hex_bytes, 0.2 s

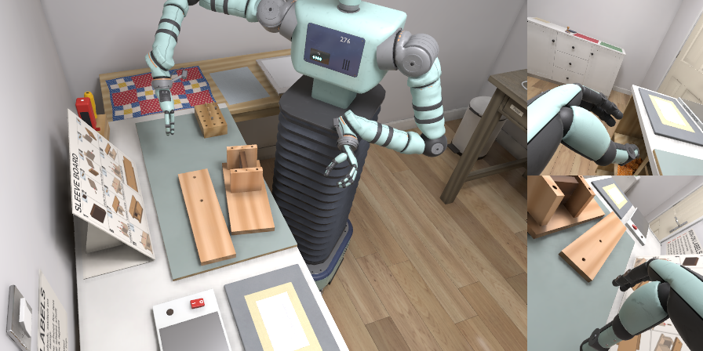R -270 849 1087, -6 100 -1, 25 1 -97, 77, tips 13 -6 105, 18 82 106, 3 85 106. L 252 862 869, -69 43 -58, -65 -3 76, 36, tips 13 -15 105, 18 -64 106, 4 -64 105. Base. Camera 1867, 3 70 71, 100 -5 0

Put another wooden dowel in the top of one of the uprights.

84483A8247F28767F10C98008008008008008008008008008008008008008008008C0800800800800800800800800800800800800
